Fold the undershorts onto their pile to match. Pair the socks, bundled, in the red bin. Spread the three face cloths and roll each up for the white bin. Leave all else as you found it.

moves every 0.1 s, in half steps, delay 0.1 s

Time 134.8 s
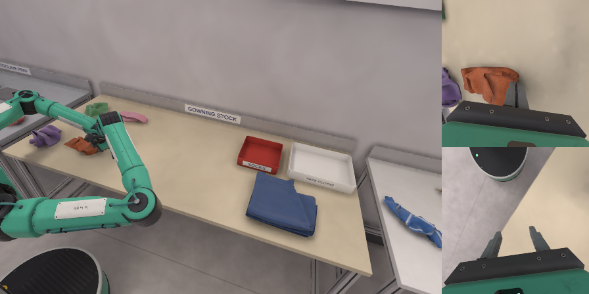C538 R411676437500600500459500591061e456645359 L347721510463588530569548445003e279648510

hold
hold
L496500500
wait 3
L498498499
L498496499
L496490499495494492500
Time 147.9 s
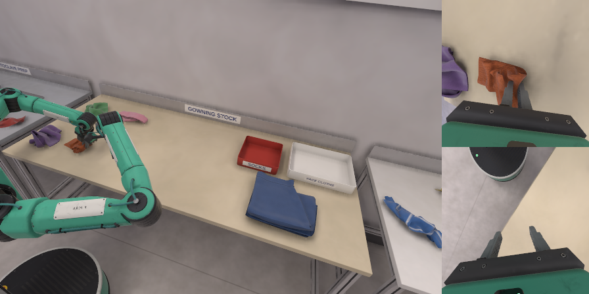C538 R411676437500600500459500591061e456644359 L325719517464592517583540462011e254649515

L486470503491498479500
L486470503492500482500
L486472503492500482500
L485474505491500479500
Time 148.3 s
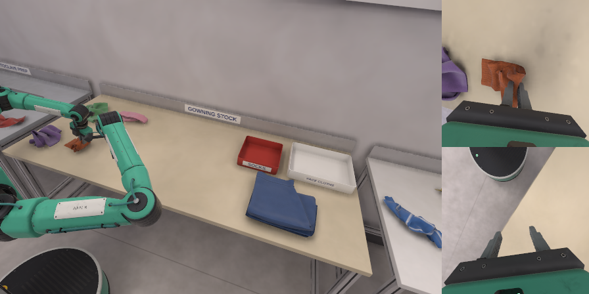C538 R411676437500600500459500591061e456644359 L323714518477597511588525460010e243648515

L483476506491500478500
L478478507491500478500
L478480509489500479500
L478482509489500479500
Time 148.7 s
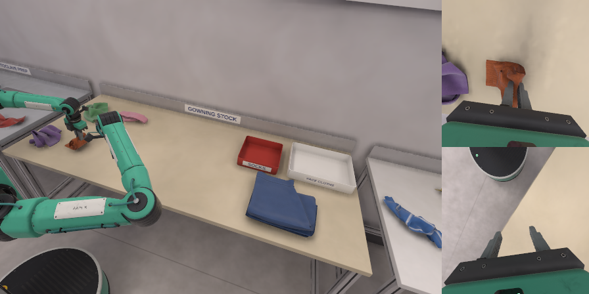C538 R411676437500600500459500591061e456644359 L320709519492600504591509459010e231648514

L478484509491500478500
L476486508491500478500e446504484
L476490508489500479500
L475494510490500481500
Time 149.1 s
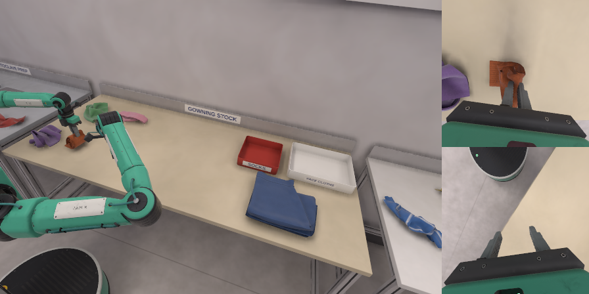C538 R411676437500600500459500591061e456644359 L315706521508600497591491459010e218650511

L474500512492500482500
L474500512494500483500
L474502512493500485500
L474502512493500485500
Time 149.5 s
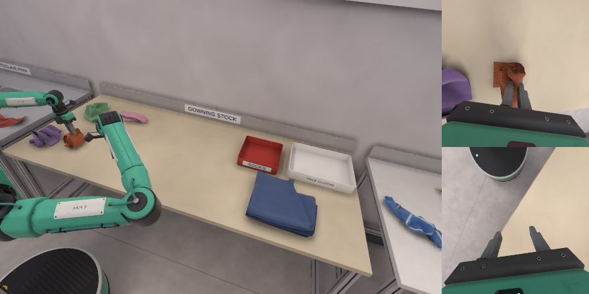C538 R411676437500600500459500591061e456644359 L309705524522597490588475460010e206653506

L476502512493500485500
L477504511493500485500
L479506509493500485500
L481504510
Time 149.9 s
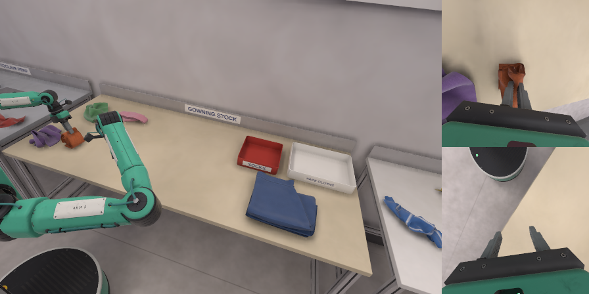C538 R411676437500600500459500591061e456644359 L305706527531594485585465461010e200655503

L481506510
L481510510
L481512510
L484514509
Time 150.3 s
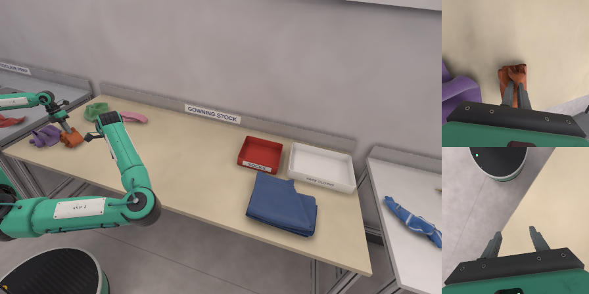C538 R411676437500600500459500591061e456644359 L301708529535592484584461462010e196657501

L486514508
L492510504
hold
hold
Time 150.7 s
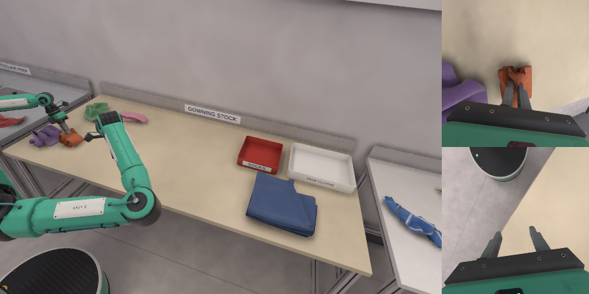C538 R411676437500600500459500591061e456644359 L298711531535592484584461462010e195658500

hold
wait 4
L496502500500500496500
L493508502498500493500
L491508501496500492500
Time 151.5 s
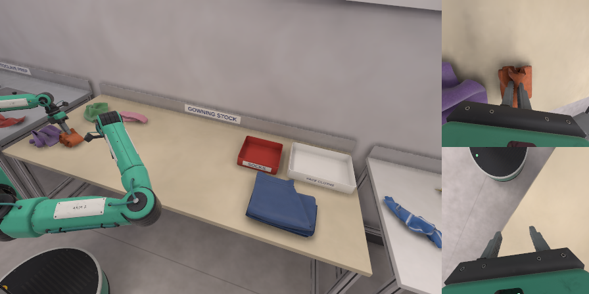C538 R411676437500600500459500591061e456644359 L298711531536592484584461462010e194658499

L494506500498500495510
L498502499499500497503
L498498499498500499506
hold
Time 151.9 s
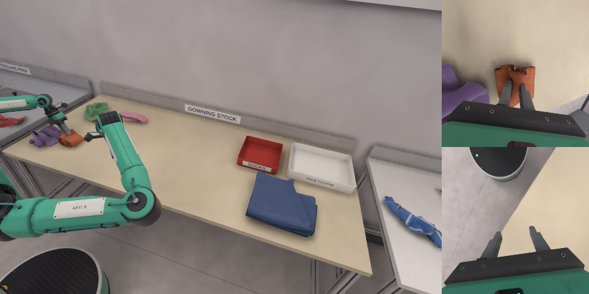C538 R411676437500600500459500591061e456644359 L297713532539590482582457463013e193659498

L498494499502500501511
L498488499503500503500
L496482499505500508505
L496474499506500513500
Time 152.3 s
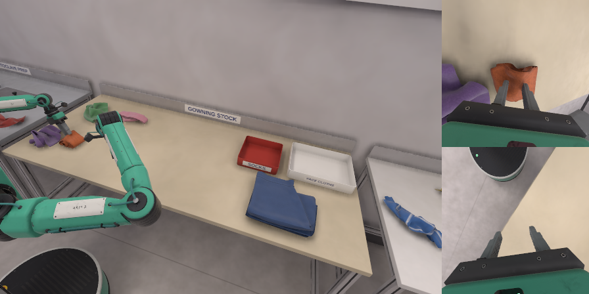C538 R411676437500600500459500591061e456644359 L297712532538591483583458463030e193659498

L496470499506500513505
L496468500506500513500
L496470499506500513516
L499474497508500518500
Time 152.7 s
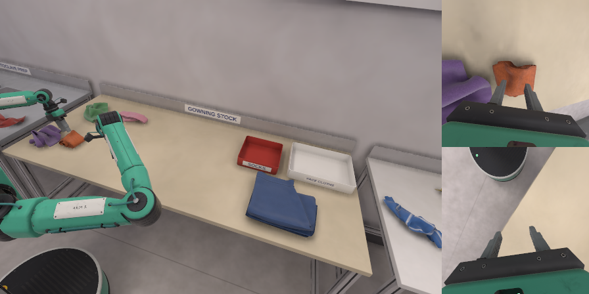C538 R411676437500600500459500591061e456644359 L296706532530594487586467461040e195656500

Re499498502 L504480495509500522517e534476519
L509484493511500523500
L515484488512500524516
L521486484512500526500
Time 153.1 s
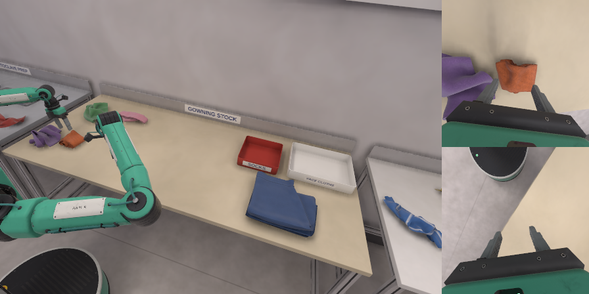C538 R411676437500600500459500591061e456644359 L297702532516598493590483459073e201652503

L523488483511498523500
L515492488507500515500
L504496495502500505500
hold
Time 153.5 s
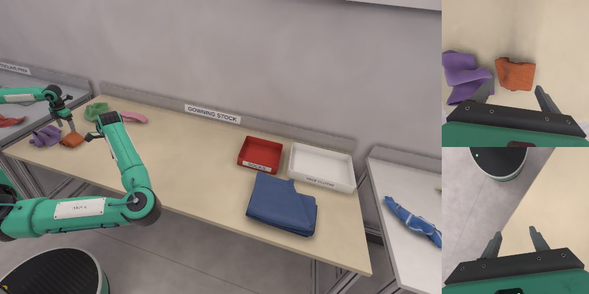C538 R411676437500600500459500591061e456644359 L301700529500600500591500459089e210648507

hold
hold
L502512494500500500507
L503526491500500500514
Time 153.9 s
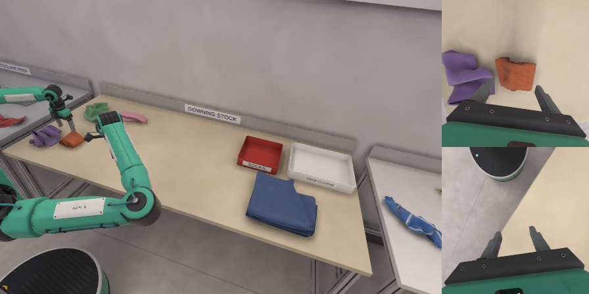C538 R411676437500600500459500591061e456644359 L301700529500600500591500459089e210648507

L502532488
L502530488500500500507
L502530488
L502530490
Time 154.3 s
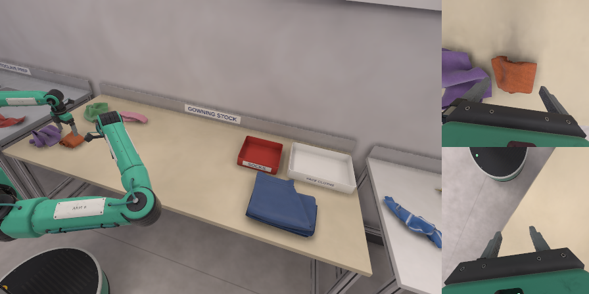C538 R411676437500600500459500591061e456644359 L301706527500600500591500459110e210651508

L500528494
L501522498
L501520498
L499520497
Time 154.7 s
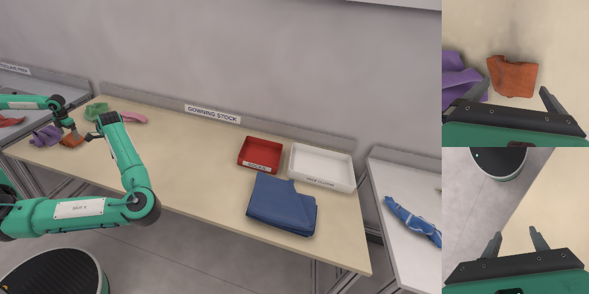C538 R411676437500600500459500591061e456644359 L302712526500600500591500459110e211653508

L499520497
L498520499
L500520500
L498520499
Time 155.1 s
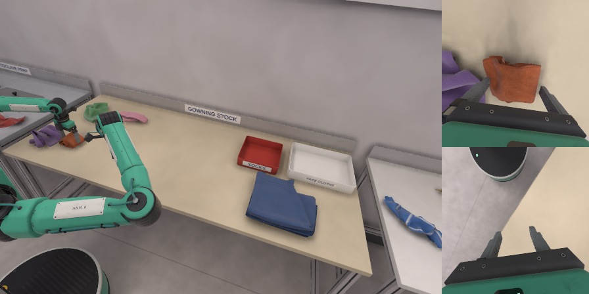C538 R411676437500600500459500591061e456644359 L302718526500600500591500459110e211655508

L499516497
L499512497
L500508500
L500508500
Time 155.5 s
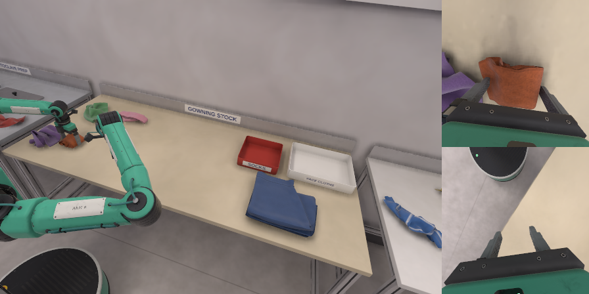C538 R411676437500600500459500591061e456644359 L302721526500600500591500459110e211657508

hold
hold
hold
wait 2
L499500497501500498490
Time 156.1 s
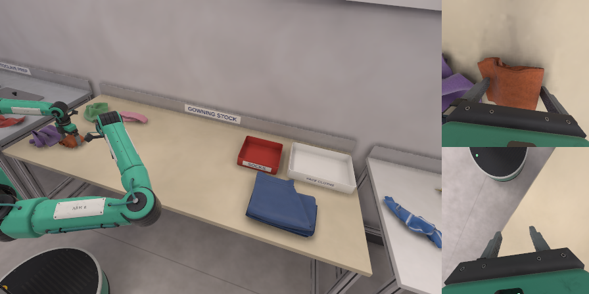C538 R411676437500600500459500591061e456644359 L302722526499600500591501459110e211657508

hold
hold
L501502498
L501502498498500499490
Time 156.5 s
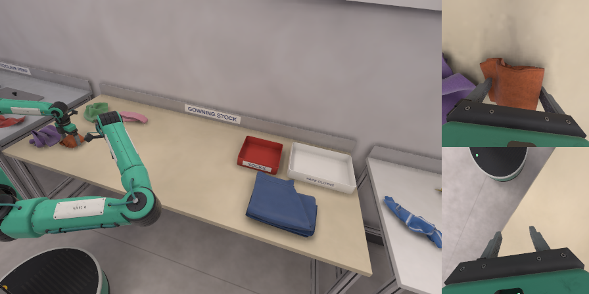C538 R411676437500600500459500591061e456644359 L302722526500600501591500459100e211657508

hold
hold
hold
L501500498500500500490
L501500496
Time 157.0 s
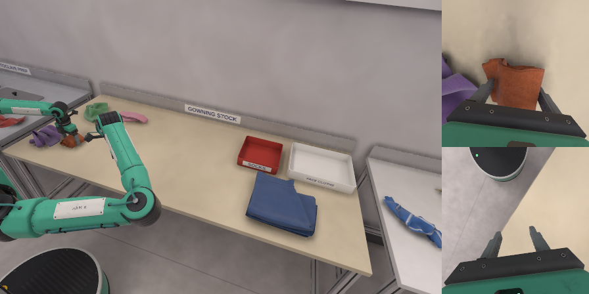C538 R411676437500600500459500591061e456644359 L302722526500600500591500459090e211657508

hold
hold
hold
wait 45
L499500497498500499490
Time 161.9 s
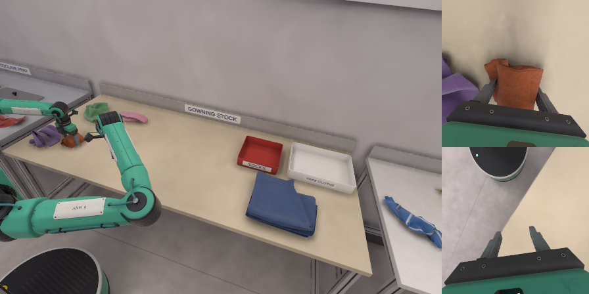C538 R411676437500600500459500591061e456644359 L302722526499600501591501459080e211657508

hold
L501502498
hold
L501500498501500498497
L501500498501500498509
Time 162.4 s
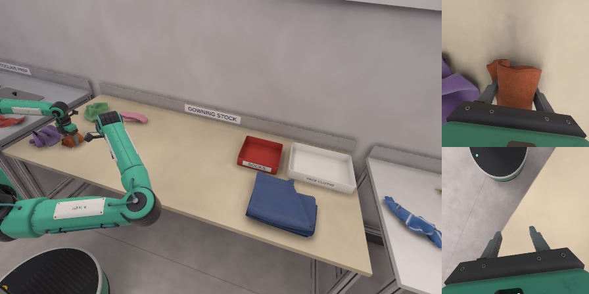C538 R411676437500600500459500591061e456644359 L302722526499600500591501459070e212657508

hold
L499502497498500499492
hold
L499500497
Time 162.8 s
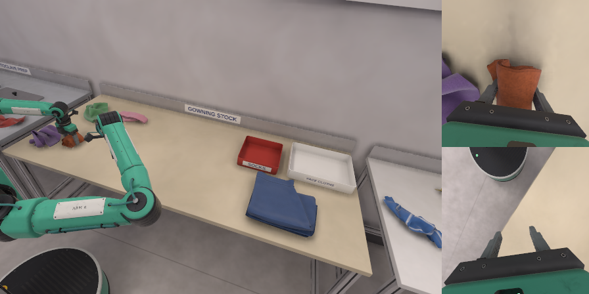C538 R411676437500600500459500591061e456644359 L302722526500600500591500459060e211657508

hold
L501500496500500500490
hold
hold
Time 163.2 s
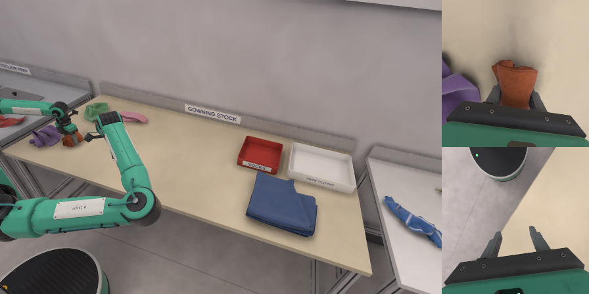C538 R411676437500600500459500591061e456644359 L303722526500600500591500459050e212657508

hold
L501502498501502498490
hold
L499500497500500500500
